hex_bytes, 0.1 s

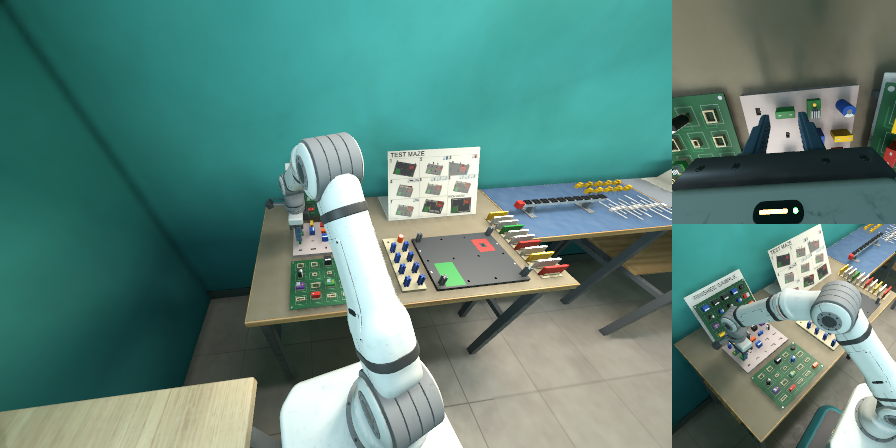R -143 607 621, 0 100 -1, -11 0 99, 37. Camera 1470, 0 67 75, 100 0 0

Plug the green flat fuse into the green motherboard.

800800800800800800AA7
